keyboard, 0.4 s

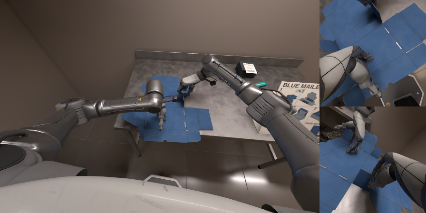R 153 609 530, -15 98 -13, -99 -15 3, 0, tips 19 45 117, 20 62 118, 7 48 71, -11 45 63. L 17 623 334, 7 79 -61, -8 -60 -79, 104, tips 9 10 133, 24 -109 136, 7 -115 135, -12 -113 131. Base. Camera 679, 0 81 59, 100 0 0

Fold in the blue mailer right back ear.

R> d2 r10 s17 i4 L> d1 f1 w2 middle -1 1 1 B 1 0 0.0
